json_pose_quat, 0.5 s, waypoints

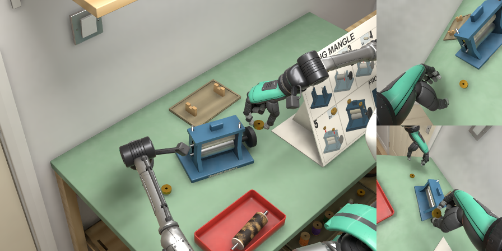R 505 33 992, -1 -1 -100, 90 44 -1, 12, tips 15 27 124, 15 66 126, 7 44 67, -10 41 60, -21 40 55. L 632 310 902, 0 0 -100, -82 57 0, 56, tips 15 -11 124, 21 -82 126, 4 -82 125, -13 -83 121, -28 -85 109. Base. Camera -108 850 1967, 52 -49 -70, -68 -74 1
{"right": {"position": [0.505, 0.033, 0.992], "rotation": [0.001, -0.529, -0.849, 0.004], "gripper": 0.012, "thumb": [0.015, 0.027, 0.124], "index": [0.015, 0.066, 0.126], "middle": [0.007, 0.044, 0.067], "ring": [-0.010, 0.041, 0.060], "little": [-0.021, 0.040, 0.055]}, "left": {"position": [0.632, 0.310, 0.902], "rotation": [0.000, 0.466, -0.885, -0.001], "gripper": 0.056, "thumb": [0.015, -0.011, 0.124], "index": [0.021, -0.082, 0.126], "middle": [0.004, -0.082, 0.125], "ring": [-0.013, -0.083, 0.121], "little": [-0.028, -0.085, 0.109]}, "base": [0.000, 0.000, 0.000]}

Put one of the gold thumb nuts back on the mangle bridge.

{"right": {"position": [0.546, 0.038, 0.994], "rotation": [0.000, -0.530, -0.848, 0.002], "gripper": 0.000, "thumb": [0.015, 0.033, 0.123], "index": [0.016, 0.059, 0.124], "middle": [0.006, 0.044, 0.068], "ring": [-0.010, 0.041, 0.059]}, "left": {"position": [0.631, 0.310, 0.903], "ring": [-0.013, -0.082, 0.121]}}
